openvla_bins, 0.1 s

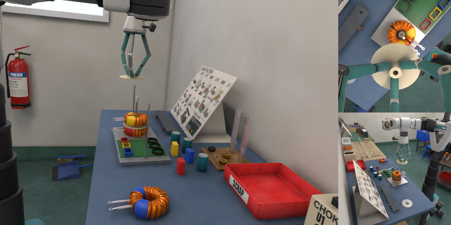R -137 -149 967, -9 96 28, -90 4 -42, 18, tips 0 -14 199, 13 8 199, -15 9 199. Base. Camera 373, 9 -96 -27

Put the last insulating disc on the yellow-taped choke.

131 140 125 128 128 128 5 128 128 128 128 128 128 128 128 128 128 128 128
